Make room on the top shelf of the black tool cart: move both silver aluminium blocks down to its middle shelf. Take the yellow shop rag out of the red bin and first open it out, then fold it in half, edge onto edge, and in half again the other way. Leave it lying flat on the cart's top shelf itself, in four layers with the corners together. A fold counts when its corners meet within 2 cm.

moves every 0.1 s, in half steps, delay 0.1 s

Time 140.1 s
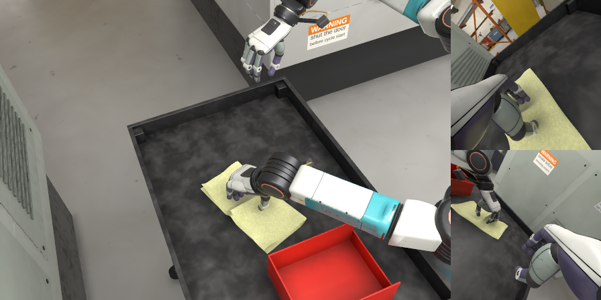C548 R509672468486598489420482442035t515523622i521572623m504572623r487573620l472574608e586651548 L498712401500600499564500423040t514483622i521431623m504426623r487429620l472423607e584663344

R499500497 L500504500t501495500i500505500m500504500r500505500l500505501
R499500497 L501506498t501495500i500505500m500504500r500505500l500505500
L501506498500502500500t500495500i500505499m500504500r500505500l500504500
R500498500 Lt500495500i500506499m500504500r500505500l500504500
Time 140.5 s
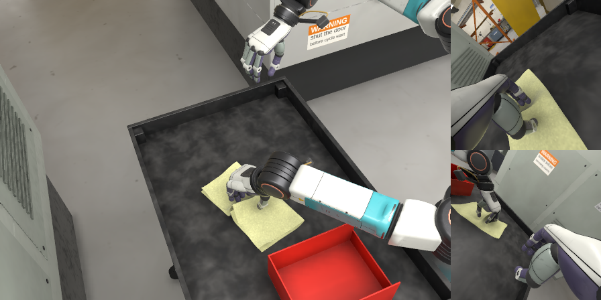C548 R509672467486598489420482442035t515523622i521572623m504572623r487573620l472574608e586651548 L498712401500600499564500423032t515480622i521436623m504430623r487435620l473429608e584663344

Lt500495500m500504500r500505500l500506500
Lt500494500i500502500m500504500r500505500l500506500
Lt500494500m500504500r500505500l500505500
Lt500494500i500501500m500504500r500505500l500505500
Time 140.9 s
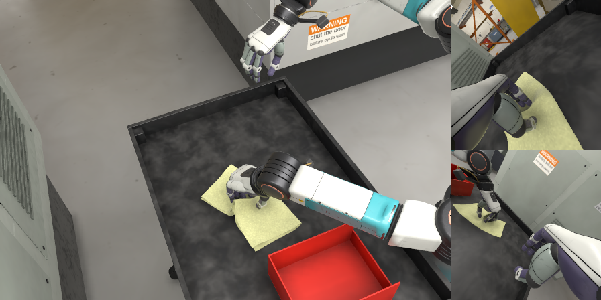C548 R509672467486598489420482442035t515523622i521572623m504572623r487573620l472574608e585651547 L498712401500600499564500423023t515475622i521440622m504434623r487441620l472435608e584663344

L500506500t500494500i500504499m500504500r500505500l500505500
Lt500494500i500504499m500505500r500505500l500505500
Lt500493500i500504499r500506500l500505500
Lt501493500i500501500m500505500r500506500l500505499
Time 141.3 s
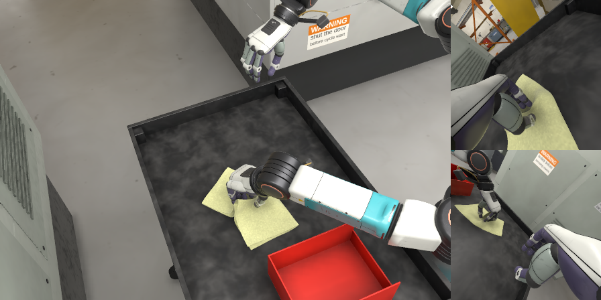C548 R509672467486598489420482442035t515523622i521572623m504572623r487573620l472574608e586651548 L498712401500600499564500423014t514470622i521444621m504438623r487448620l472441608e584663344

Lt501493500i500502500m500505500l500505499
Lt501492499i500503499m500505500
L502506501t501497499i500504499m500506500l500501500
Lm500506500
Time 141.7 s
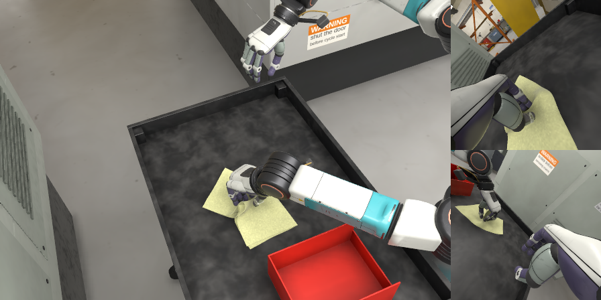C548 R509672467486598489420482442035t515523622i521572623m504572623r487573620l472574608e586651548 L498712401499600499564500423008t514467623i521446621m504442624r487451620l472446607e584663344

L501506498m500507499
Li500504499m500507499l500503499
Lm500507499l500504499
Lt500492498i500501500m500503499
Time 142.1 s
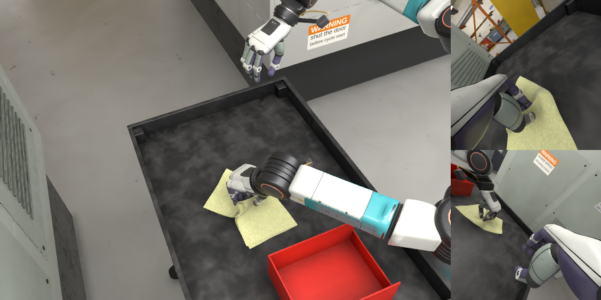C548 R509672467486598489420482442035t515523622i521572623m504572623r487573620l472574608e586651548 L498712401499600500563500423004t515468623i521449620m504448624r487452620l472449606e584663344

Lt501483495i500505498m501504497
Lt502476491i499509496m501506496
L501504498t502475490i499511496
hold
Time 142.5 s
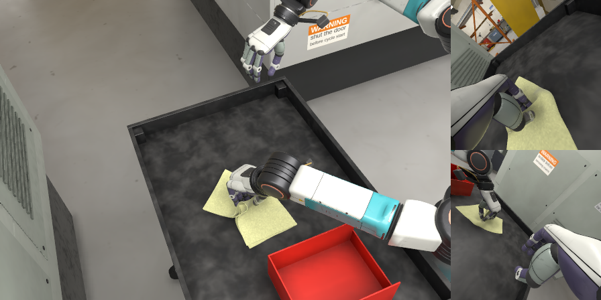C548 R509672467486598489420482442035t515523622i521572623m504572623r487573620l472574608e586651548 L498712401500600499564500423001t516465623i522448620m504449623r487451620l472450606e584663344

hold
Lm501507497
Li499512495
Lt502476489
Lt502475489i498512495m500508497
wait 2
L500488500
L502476501t502474489
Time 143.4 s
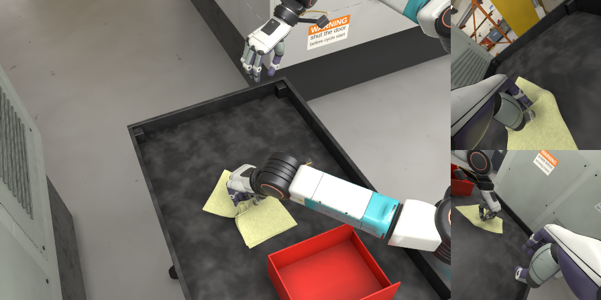C548 R509672467486598489420482442035t515523622i521572623m504572623r487573620l472574608e586651548 L498711401500600499564500423001t516465623i523449620m504450624r487451620l472450606e584663344

L502460501
L502448501i497512495
L499438502m501509496
L498438504503500499500
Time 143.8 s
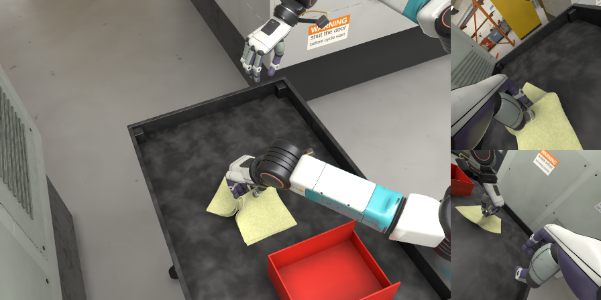C548 R509672467486598489420482442035t515523622i521572623m504572623r487573620l472574608e586651548 L498700401500600499564500423001t516465623i523449620m504449624r487451620l472450606e583658344

L496436509
L492440512504500502500e495466511
L486442520505500504500
L482448527506500505500
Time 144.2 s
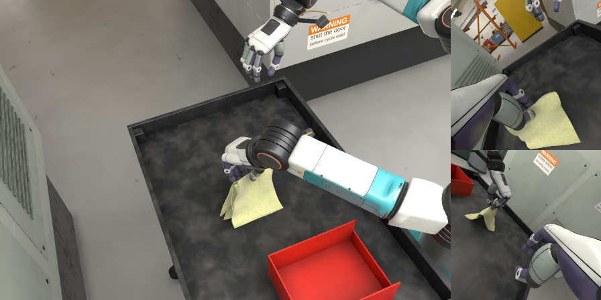C548 R509672467486598489420482442035t515523622i521572623m504572623r487573620l472574608e586651548 L496687404498600502564503423001t516465623i523449620m506449624r487451620l472450606e582651347

L481456529508500506500
L483464525508500506500
L486474520506498505500
L490482515
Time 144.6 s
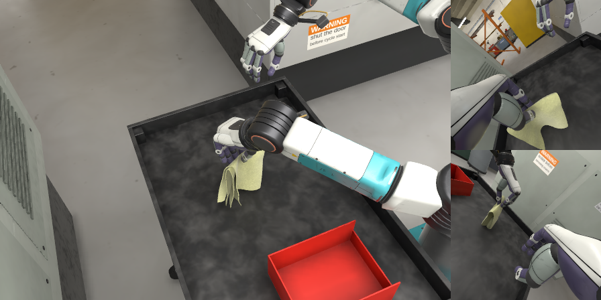C548 R509672467486598489420482442035t515523622i521572623m504572623r487573620l472574608e586651548 L492679410494600508564510424001t516465623i523449620m506449624r487451620l472450606e580649352

L495490506501500503500
L499496502
hold
hold
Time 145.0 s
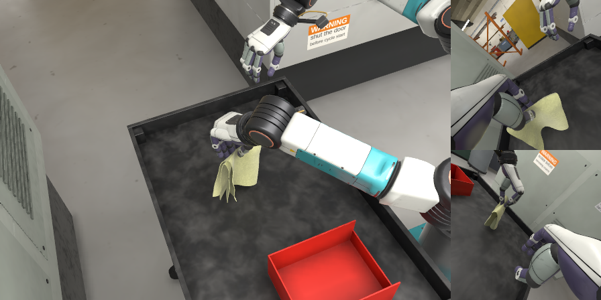C548 R509672467486598489421482442035t515523622i521572623m504572623r487573620l472574608e586651548 L491678410493599508564511424001t516465623i523449620m506449624r487451620l472450606e580648353

hold
hold
hold
L500500504
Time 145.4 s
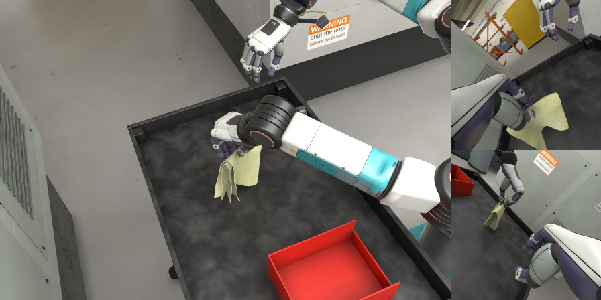C548 R509672467486598489420482442035t515523622i521572623m504572623r487573620l472574608e586651548 L491678410493599508564511424001t516465623i523449620m506449624r487451620l472450606e580648353

hold
L499500502
L501498498
hold
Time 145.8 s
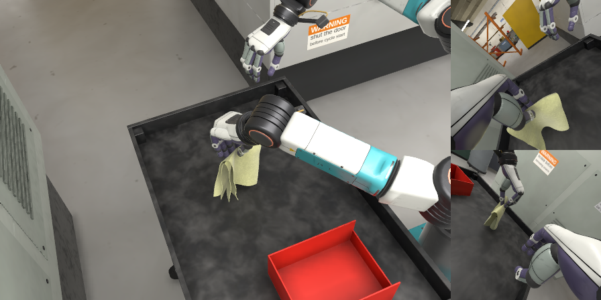C548 R509672467486598489420482442035t515523622i521572623m504572623r487573620l472574608e586651548 L491678411493599508564511424001t516465623i523449620m506449624r487451620l472450606e580648353

hold
hold
hold
hold
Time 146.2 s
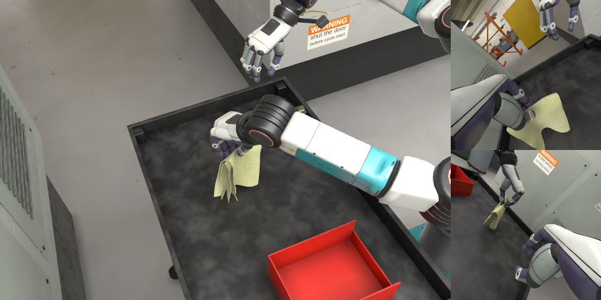C548 R509672467486598489420482442035t515523622i521572623m504572623r487573620l472574608e586651548 L491678411493599508564511424001t516465623i523449620m506449624r487451620l472450606e580648353

hold
hold
hold
hold
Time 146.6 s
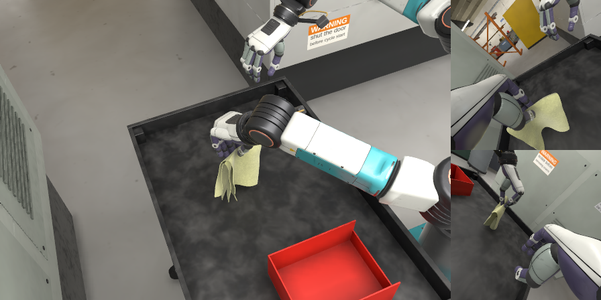C548 R509672467486598489420482442035t515523622i521572623m504572623r487573620l472574608e586651548 L491678411493599508564511424001t516465623i523449620m506449624r487451620l472450606e580648353

hold
hold
hold
L493500510
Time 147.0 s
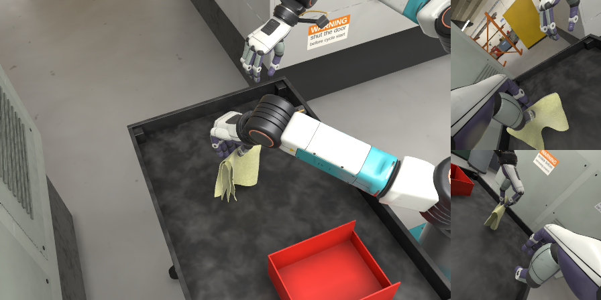C548 R509672467486598489420482442035t515523622i521572623m504572623r487573620l472574608e586651548 L491678411493599508564511424001t516465623i523449620m506449624r487451620l472450606e580648353

L483502521502500501500
R500500500 L480502528e489490541
L480504528e492490543
L483508521501500503500e496502531
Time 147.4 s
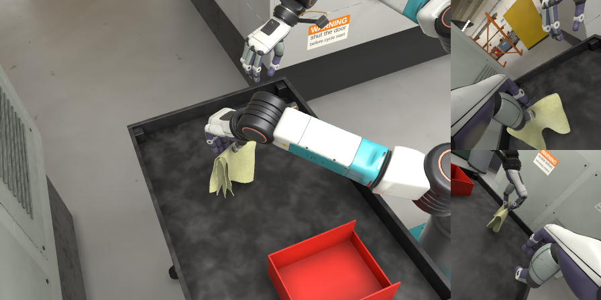C548 R509672467486598489420482442035t515523622i521572623m504572623r487573620l472574608e586651548 L486679416493599509564511424001t516465623i523449620m506449624r487451620l472450606e577647362

L490518511503500504500e498512508
L501520498505500504500
L510520489505500504500
L516520481505500504500
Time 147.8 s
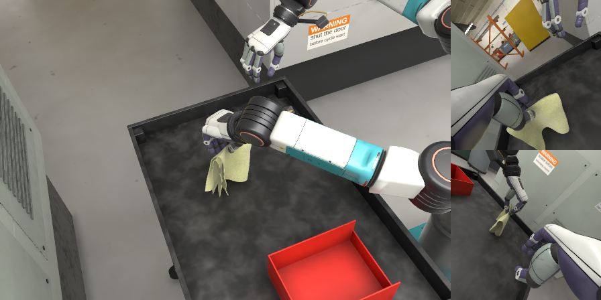C548 R509672467486598489420482442035t515523622i521572623m504572623r487573620l472574608e586651548 L486683416490599512563515424001t516465623i523449620m506449624r487451620l472450606e578650359

L520520477
L525518472505500503500
L527514471505500504500
L526516470505500504500
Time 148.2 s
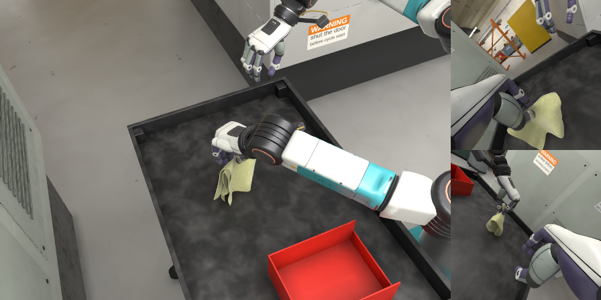C548 R509672467486598489420482442035t515523622i521572623m504572623r487573620l472574608e586651548 L491687411487598515563520424001t516465623i523449620m506449624r487451620l472450606e582655348

L525520468505500503500
R500498500 L526520466505500503500
L527520467505500504500
L527522467506500505500e529520454
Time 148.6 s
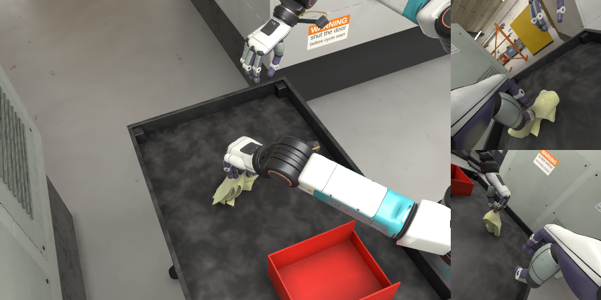C548 R509672467486598489420482442035t515523622i521572623m504572623r487573620l472574608e585651547 L496692404484597518562524425001t516465623i523449620m506449624r487451620l472450606e588661337

L527526467507502504500
R504500502 L529528468505502503500
R502500501 L528528469505500503500
L526526470505500504500
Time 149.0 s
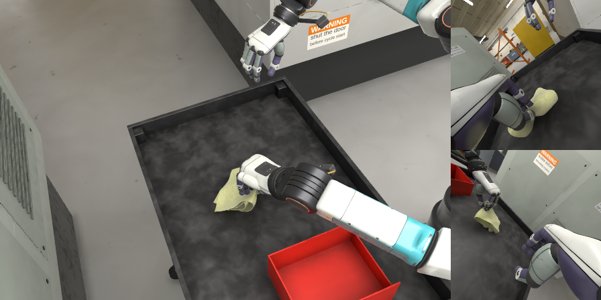C548 R509672467486598489420482442035t515523622i521572623m504572623r487573620l472574608e586651548 L502698397481596523561529426001t516465623i523449620m506449624r487451620l472450606e595667328

L526524470505500504500
L523524471504500502500
L522524473504500502500
L523524476504500502500
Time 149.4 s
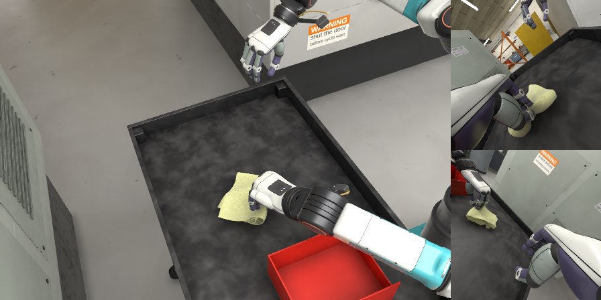C548 R509672467486598489420482442035t515523622i521572623m504572623r487573620l472574608e586651548 L507704391479594526560533427001t516465623i523449620m506449624r487451620l472450606e602672321

L522524473504500502500
L519520476504500502500e525512481
L516516481
L512510490
